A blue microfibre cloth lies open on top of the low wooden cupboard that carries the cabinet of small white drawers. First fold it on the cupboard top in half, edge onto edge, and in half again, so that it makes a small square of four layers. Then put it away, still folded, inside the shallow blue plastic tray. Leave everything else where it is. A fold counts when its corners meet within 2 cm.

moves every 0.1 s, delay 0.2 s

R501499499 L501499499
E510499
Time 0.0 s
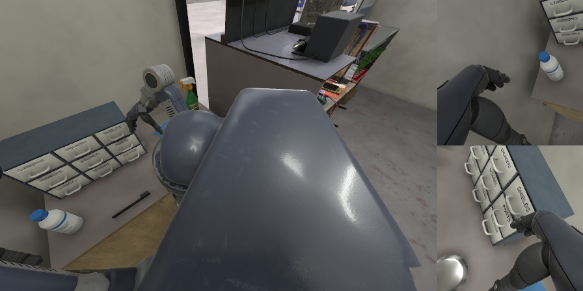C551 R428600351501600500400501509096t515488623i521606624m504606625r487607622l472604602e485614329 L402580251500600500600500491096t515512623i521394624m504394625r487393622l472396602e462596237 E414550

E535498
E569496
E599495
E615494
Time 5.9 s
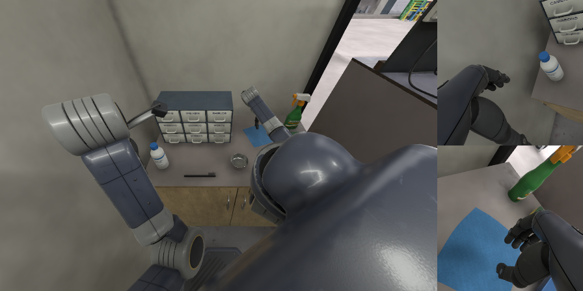C549 R561633403501600496595501532033t515523624i521571625m504571625r488571622l473574609e565597323 L440581307500600500570500428096t515512623i521394624m504394625r487393622l472396602e477597257 E455548

hold
R501514502
R503529505
R502528503
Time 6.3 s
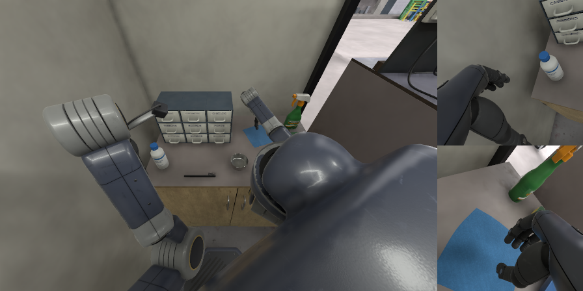C549 R561634403501600497595500532033t515523624i521571625m504571625r488571622l473574609e565596324 L440581307500600500570500428096t515512623i521394624m504394625r487393622l472396602e477597258 E455548

R501518500
R500508498
hold
hold
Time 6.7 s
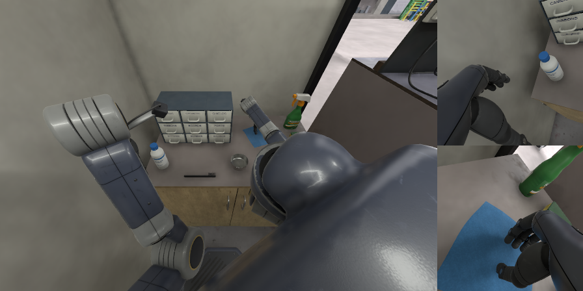C549 R562645405501600497595500532033t515523624i521571625m504571625r488571622l473574609e562600323 L440581307500600500570500428096t515512623i521394624m504394625r487393622l472396602e477597257 E455548

R500499499
hold
R500500499
R500501498
R500502498
hold
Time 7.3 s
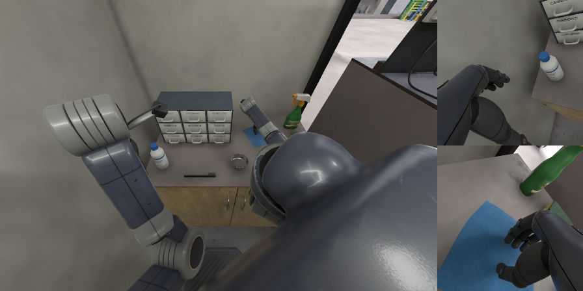C549 R562645405501600497595500532033t515523624i521571625m504571625r488571622l473574609e562600323 L440581307500600500570500428096t515512623i521394624m504394625r487393622l472396602e477597257 E455548

R500501499
R500501499t500503500i500497500m500497500r500495500l500496500
Rt500504500i500496500m500496500l500495500
Rr500495500l500495500
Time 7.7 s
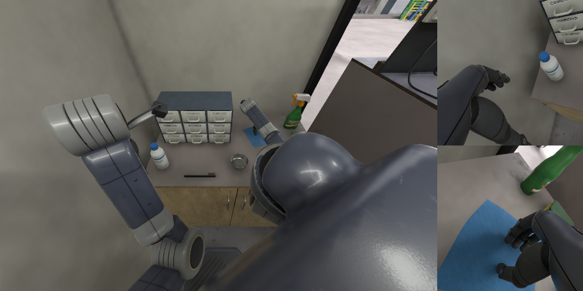C549 R562647405501600497595500532033t515523624i521571625m504571625r488571622l473574609e562600323 L440581307500600500570500428096t515512623i521394624m504394625r487393622l472396602e477597257 E455548

Rt500504500i500496500m500496500r500495500l500495500
Ri500496500m500496500r500495500l500495500
Rt499503500i500496500m500496500r500494500l500495500
Rt499503500i500496500m500496500r500494500l500495500
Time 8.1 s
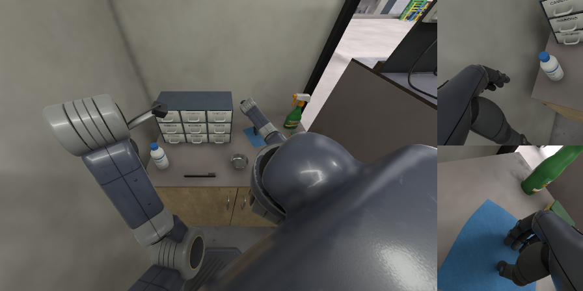C549 R562647405501600497595500532023t516528624i521566625m504566625r488564622l472567609e562600323 L440581307500600500570500428096t515512623i521394624m504394625r487393622l472396602e477597257 E455548

Rt500504500i500496500m500496500r500494500l500495500
Rt500504500i500496500m500496500r500494500l500495500
Rt500504500i500496500m500496500r500494500l500495500
Rt500504500i500496500m500496500r500495500l500495500
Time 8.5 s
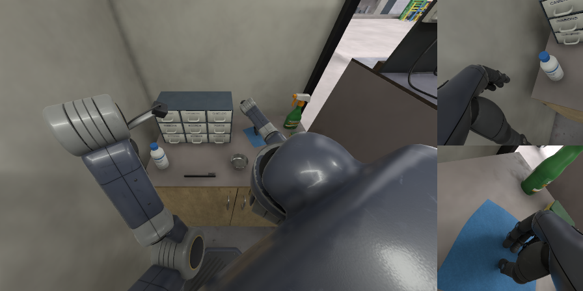C549 R562647405501600497595500532016t515531624i521562625m504561625r488558622l472561609e562600323 L440581307500600500570500428096t515512623i521394624m504394625r487393622l472396602e477597257 E455548

Rt500504500i500496500m500496500l500495500
Rt500504500i500495500m500496500
Rt500504500i500495500m500496500
Rt500504500i500495500m500496500
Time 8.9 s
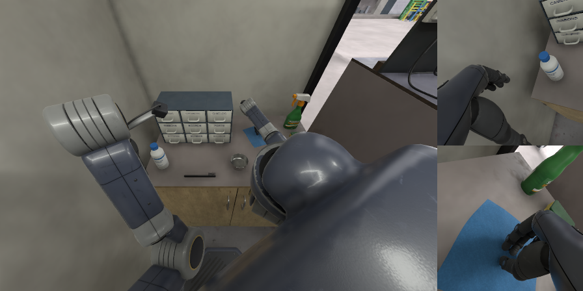C549 R562647405501600497595500532006t515536624i521557625m504557625r488552622l472555609e562600323 L440581307500600500570500428096t515512623i521394624m504394625r487393622l472396602e477597257 E455548

R500500498t500504500m500496500
R500501498i500499500m500499500
R500501499t501510497i499494498m500498499r500498500l500498500
Rt503524489i499486494m500494497r500496500l500495500
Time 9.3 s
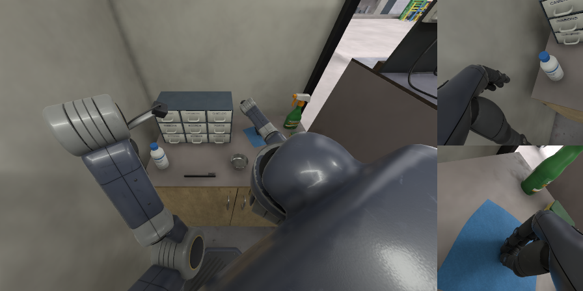C549 R562647405501600497595500532000t515540624i521552626m504552625r488551622l472553609e562601323 L440581307500600500570500428096t515512623i521394624m504394625r487393622l472396602e477597257 E455548

Rt505536479i498478489m501490495
Rt506537477i497477488
Rt506533479m501491495
R500499499
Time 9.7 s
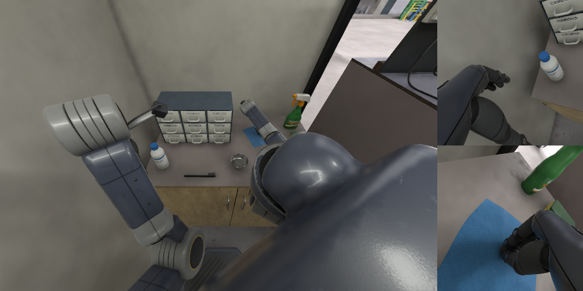C549 R562647405501600497595500532000t514547622i522551625m504549624r488548622l472549609e562601323 L440581307500600500570500428096t515512623i521394624m504394625r487393622l472396602e477597258 E455548

R501497499
R501495499t506530482i496478489m500491495l500501500
Rt504518490i498488494m500498498r499506500l498506501
Rt502494500i499506499m500512501r499514501l498515501
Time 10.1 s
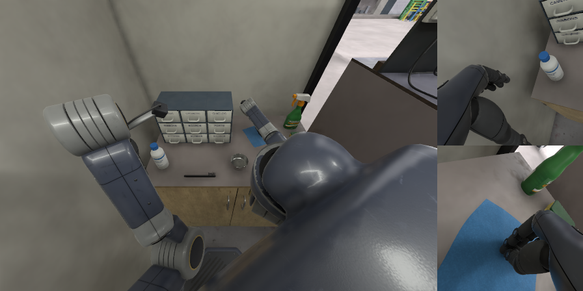C549 R562646405501600497595500532000t514548621i522550625m504549624r488547622l472549609e562600323 L440581307500600500570500428096t515512623i521394624m504394625r487393622l472396602e477597257 E455548

Rt501476503i499519500m500518502r499522500l500521500
Rt500474503i499519500m500515501r500516500
Ri499515500m500512500r501509499
Rt500491501i499506500r501505499l501506500
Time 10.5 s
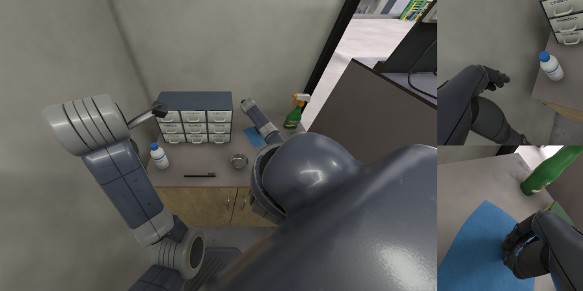C549 R562646405501600497595500532019t515531624i522565625m504565626r486567622l471568610e562600323 L440581307500600500570500428096t515512623i521394624m504394625r487393622l472396602e477597257 E455548

hold
hold
hold
hold
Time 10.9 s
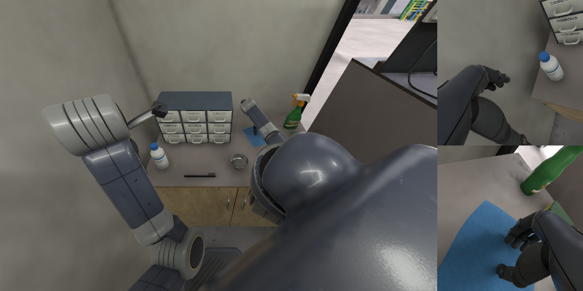C549 R562646405501600497595500532035t515522625i521571625m504571625r487572621l472574610e562600323 L440581307500600500570500428096t515512623i521394624m504394625r487393622l472396602e477597257 E455548

R500502498
R500504498
hold
R499501499
hold
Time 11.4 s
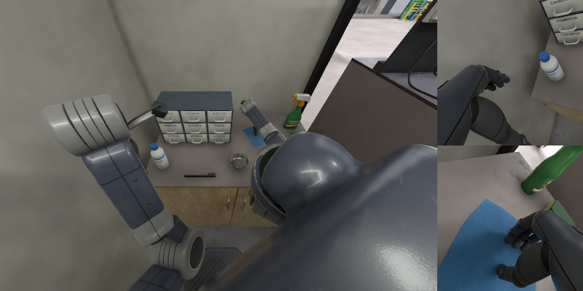C549 R562647405501600497595500532034t515522625i521571625m504571625r487572621l472574610e562601323 L440581307500600500570500428096t515512623i521394624m504394625r487393622l472396602e477597257 E455548

hold
R500501499t501501499
Ri501500500
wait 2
R499502499
Rt500499501
Rt500503500i500497500m500495500r500496500l500496500
hold
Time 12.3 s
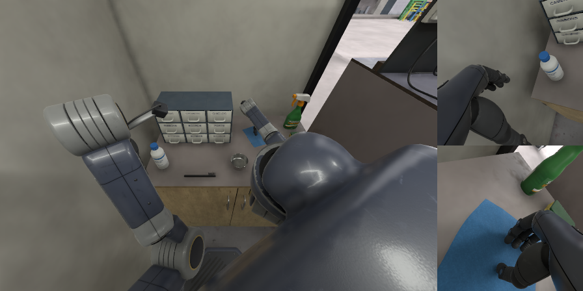C549 R562647405502600497595499532033t515523624i521571625m504571625r487572621l472574610e561601323 L440581307500600500570500428096t515512623i521394624m504394625r487393622l472396602e477597258 E455548

Rt500504500i500496500r500496500l501496499
R499502498i500496500m500495500r500496500l501494499
Rt500503500i500496500r500496500
Rt500503500i500495500m500495500r500496500l500495500
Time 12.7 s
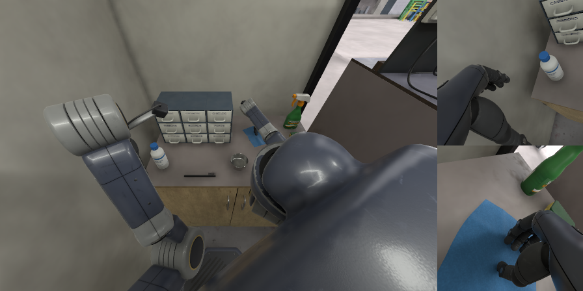C549 R562647405502600497595499532027t515526624i521569625m504566625r487567621l472570609e561601323 L440581307500600500570500428096t515512623i521394624m504394625r487393622l472396602e477597258 E455548

Rt500504500m500495500r500496500l500496500
Ri500494500m500495500r500496500l500496500
R498502498t499503500i500494500m500495500r500496500l500496500
Rt499503500i500493499m500495500r500496500l500496500
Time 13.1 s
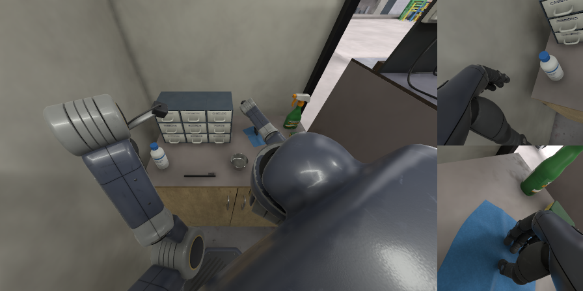C549 R562647405502600498595499532019t516529624i521567626m504560625r487562621l473563609e561601323 L440581307500600500570500428096t515512623i521394624m504394625r487393622l472396602e477597258 E455548

Rt500504500i500493499m500495500r500496500l500496500
Rt500504500i500493499m500495500r500496500l500496500
R499502498t500504500i500495500m500495500r500496500l500496500
Rt500504500i500495500m500495500r500496500l500496500
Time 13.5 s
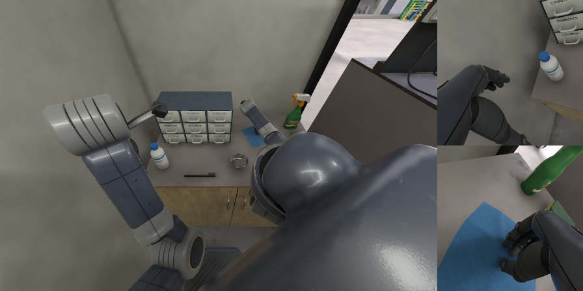C549 R562647405502600497595499532008t515534624i521560625m504553625r487557621l472558609e561601323 L440581307500600500570500428096t515512623i521394624m504394625r487393622l472396602e477597258 E455548

R499503498t500504500i500495500m500495500r500496500l500496500
Rt500504500i500494500r500496500l500496500
Rt500504500i500494500r500496500l500496500
Rt500505500i500493499r500495500l500496500
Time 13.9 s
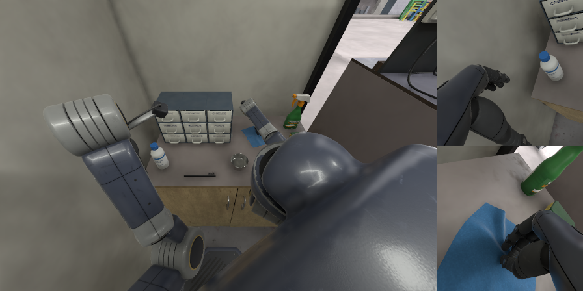C549 R562647406502600498595499532000t515538624i521556626m504547626r487552621l472553609e561601323 L440581307500600500570500428096t515512623i521394624m504394625r487393622l472396602e477597258 E455548

Rt500505500i500493498
Rt500506499i500494498
R500503498t500506500
R500503498
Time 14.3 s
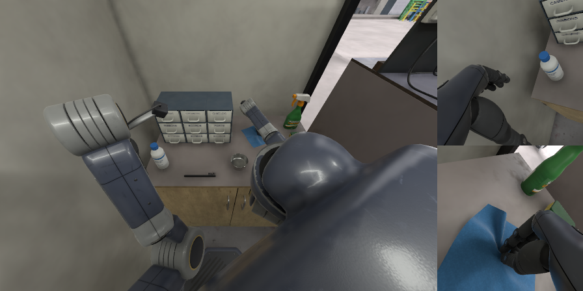C549 R562647406501600497595499532000t515541625i521550625m504548626r487547621l472549609e561601323 L440581307500600500570500428096t515512623i521394624m504394625r487393622l472396602e477597258 E455548

Rt502516493i499493497m500495497
Rt504533484i497482492m501490494
R500503498499500500500t507544474i496476487m502487492
R501502498t507541476i496476488
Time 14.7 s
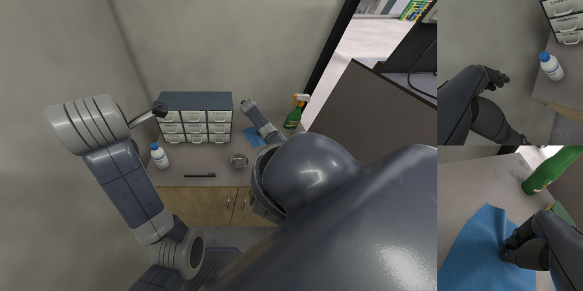C549 R562647406501600497595500532000t514544625i522550625m504548626r487547621l472549609e562601323 L440581307500600500570500428096t515512623i521394624m504394625r487393622l472396602e477597258 E455548

Rm502488493
hold
hold
Rt507536478
hold
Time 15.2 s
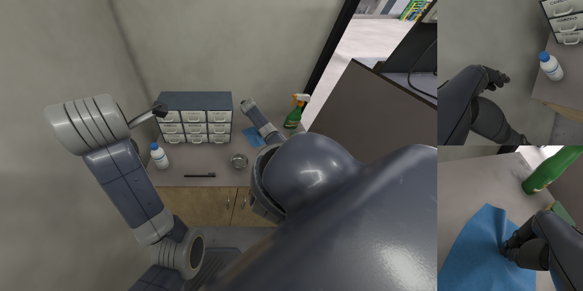C549 R562647405501600497595500532000t513550623i522549625m504547625r487547621l472549609e561601323 L440581307500600500570500428096t515512623i521394624m504394625r487393622l472396602e477597258 E455548

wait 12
R500497498
R500495498t506528484i497485492m501493495r500504501l499504501
R498492497t503501497i499502499m500509500r499515502l498515502
R495490496t502475502i500520501m500519501r499524501l499522501
R497493496t502471502i499524500m500522501r500526501l501522500
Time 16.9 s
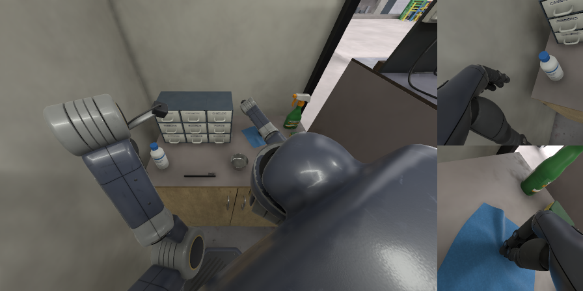C549 R562646405501600496595500532000t513550623i523550625m503550625r487552622l471554610e562600323 L440581307500600500570500428096t515512623i521394624m504394625r487393622l472396602e477597257 E455548

R499497498t502472502i499519500m499520501r501515499l502514499
Rt500485500i499511499m501511499l502508499
Rl501504499
Ri500502500r500501499
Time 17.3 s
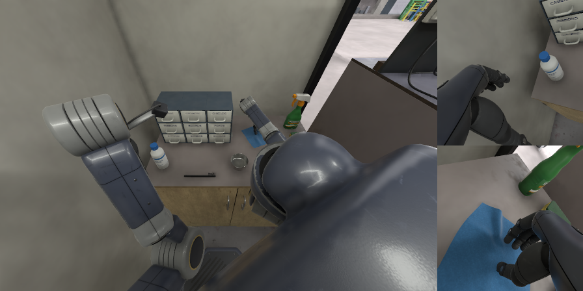C549 R561644404501600496595500532037t515521624i521573625m503573626r487575622l472576610e562600323 L440581307500600500570500428096t515512623i521394624m504394625r487393622l472396602e477597257 E455548

hold
hold
R498504499500498500500
R497509499501496500500
R497506499501497500500
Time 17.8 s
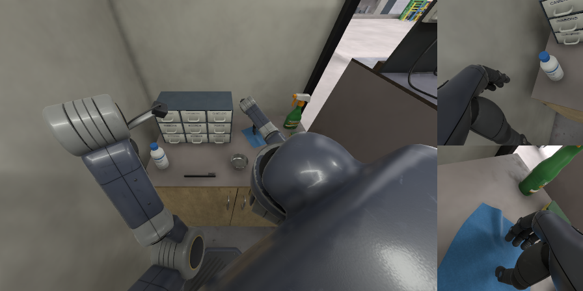C549 R561644404501600496595500532042t515518624i521575625m504575625r487576621l473578609e562600323 L440581307500600500570500428096t515512623i521394624m504394625r487393622l472396602e477597257 E455548

R499501499
hold
hold
hold
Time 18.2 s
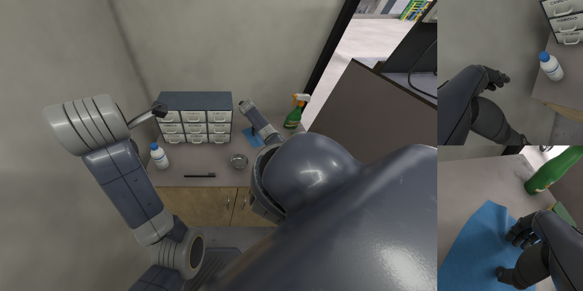C549 R560647404501600497593500536042t515518624i521575625m504575625r487576621l473578609e562602322 L440581307500600500570500428096t515512623i521394624m504394625r487393622l472396602e477597257 E455548

R500500499
R500501499
R500502498
R500503498t500505500i500496500m500496500r500496500l500496500
Rt500506500l500495500
R500504498i500495500m500495500r500495500l500495500
Rt500505500i500495500m500495500r500496500l500495500
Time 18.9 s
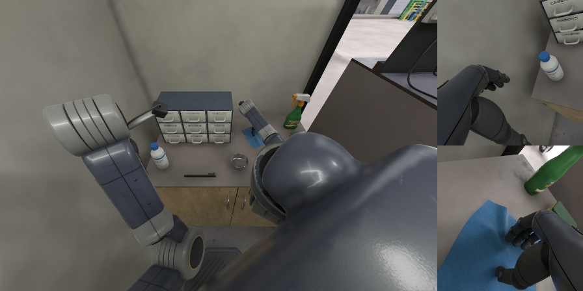C549 R560647405501600498593500536041t515518624i521575625m504574625r487575621l473577609e561602322 L440581307500600500570500428096t515512623i521394624m504394625r487393622l472396602e477597258 E455548

Rt500505500i500495500r500496500l500495500
Ri500495500m500495500r500496500l500495500
Rt500505500i500494500m500495500r500496500l500495500
R499503498t500505500i500494500r500496500l500495500
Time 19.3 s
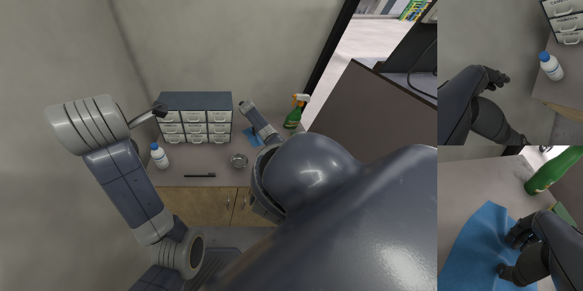C549 R560647405501600498593499536030t515524625i521572626m504567625r487569621l472569609e561602322 L440581307500600500570500428096t515512623i521394624m504394625r487393622l472396602e477597258 E455548

Rt500505500i500493500m500495500r500496500l500495500
Rt500505500i500492499m500495500r500496500l500495500
Rt500505500i500492499m500495500r500496500l500495500
Rt500505500i500492499m500495500r500496500l500495500
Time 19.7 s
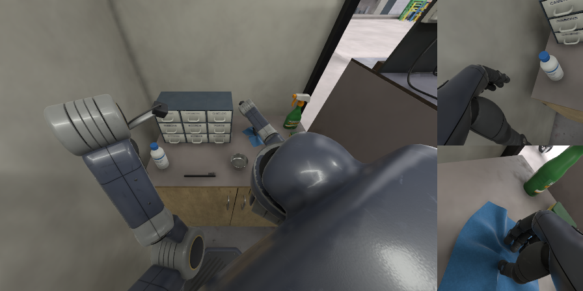C549 R560647405502600498594499535021t515530625i521569626m504562625r487564621l472563609e561602322 L440581307500600500570500428096t515512623i521394624m504394625r487393622l472396602e477597258 E455548

Rt500505500i500494500m500495500r500496500l500495500
Rt501505500i500495500m500495500r500496500l500495500
Rt501506500i500495500m500495500r500496500l501495500
Rt501507500i500494500m500495500r500495500l501494500
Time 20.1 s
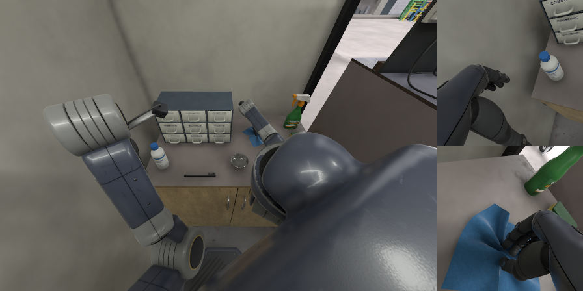C549 R560647405501600498593500536008t514534625i521560626m504555625r487559621l472557609e562602322 L440581307500600500570500428096t515512623i521394624m504394625r487393622l472396602e477597258 E455548

Rt501508499i500495500m500495500r500495500l500494500
R502503498t501510499i500494500m500495500r500495500l500496500
Rt501510499i500494499r500495500
Ri500493498r500495500
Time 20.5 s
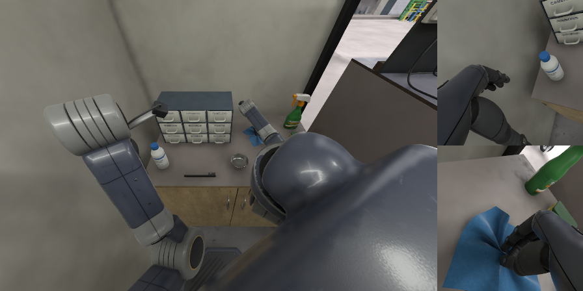C549 R560647405501600497593500536000t514537626i521554626m504550626r487553621l472550609e562602322 L441581307500600500570500428096t515512623i521394624m504394625r487393622l472396602e477597258 E455548

R501503498t502522492i499489496m501494497r500496500
Rt504538483i498481492m501489494
Rt506549473i496475488m501486492
R501502498i497475487m501486492
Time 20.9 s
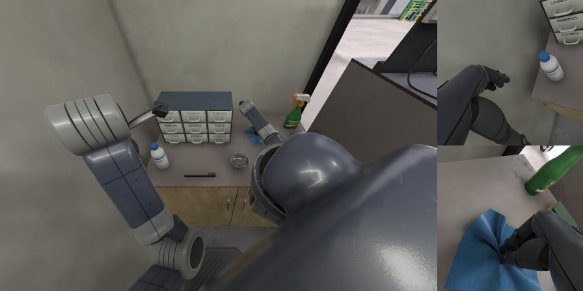C549 R560647405501600497593500536000t515539627i522551626m504549626r487548622l472549609e562602322 L441581308500600500570500428096t515512623i521394624m504394625r487393622l472396602e477597258 E455548

hold
hold
hold
hold
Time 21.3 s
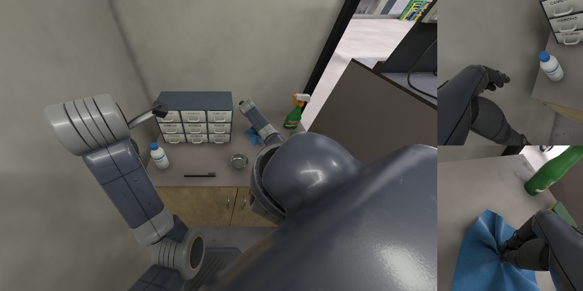C549 R560647405501600497593500536000t514541626i521550626m504549626r487547622l472549609e561602322 L440581307500600500570500428096t515512623i521394624m504394625r487393622l472396602e477597258 E455548

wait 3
Rt506542477i497479489m501489493r500502501l499502500
Rt503519491i499496497m500504498r499513502l498509501
Rt501485500i500520502m500525502r499522501l498526501
Rt501475500i499526500m500527501r500524500l500528500
Rt501467499i500527499m500521499r501516499
